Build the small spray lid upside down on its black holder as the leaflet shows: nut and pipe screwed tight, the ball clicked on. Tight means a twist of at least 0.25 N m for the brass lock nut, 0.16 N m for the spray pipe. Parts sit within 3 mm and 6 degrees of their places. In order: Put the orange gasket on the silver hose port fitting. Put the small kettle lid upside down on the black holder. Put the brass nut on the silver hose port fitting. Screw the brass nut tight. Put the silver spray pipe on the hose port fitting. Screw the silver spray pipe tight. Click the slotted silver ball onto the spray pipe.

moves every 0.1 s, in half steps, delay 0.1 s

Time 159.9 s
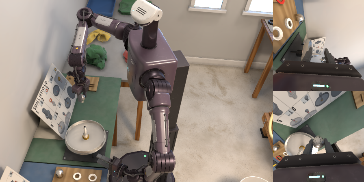C544 R445809545500600500544500590038e445710615 L472825461412500547500400500041e547753413

R542498399498466500500e468496396
R542500399498466500500
R537506405500466500500
R533510411500464500500
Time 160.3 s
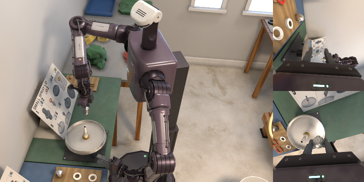C544 R453810525500600500522500597038e440710591 L472825461412500547500400500041e547753412

R529512426498468500500
R524508442498474500500
R515504465498482500500
R508500483500490502500
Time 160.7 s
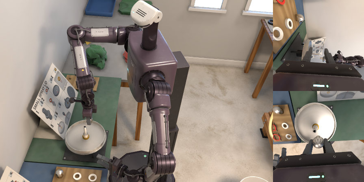C544 R458812512500600500502500600038e440712577 L472825461412500547500400500041e547753412

R505500490500494502500
R505500494498496500500
hold
R502498500
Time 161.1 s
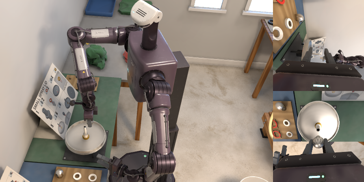C544 R458812510500600500498500600038e440713575 L472825461412500547500400500041e547753412

hold
hold
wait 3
R501498506
hold
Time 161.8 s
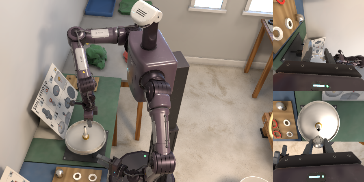C544 R458812510500600500498500600038e440713575 L472825461412500547500400500041e547753412

hold
hold
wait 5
R487500505500498500500
R475502506
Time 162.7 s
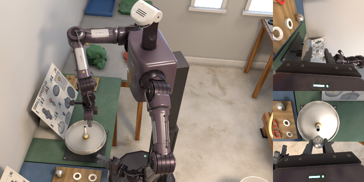C544 R457812510500600500498500600038e440713575 L472825461412500547500400500041e547753412

R470502503
R470504503
R480510502
R492514503502500502500
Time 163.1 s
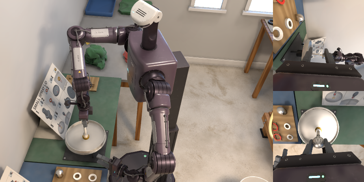C544 R451814510500600500498500600038e440713576 L472825461412500547500400500041e547753412

R500514502
R502514502
R502516502
R502516502
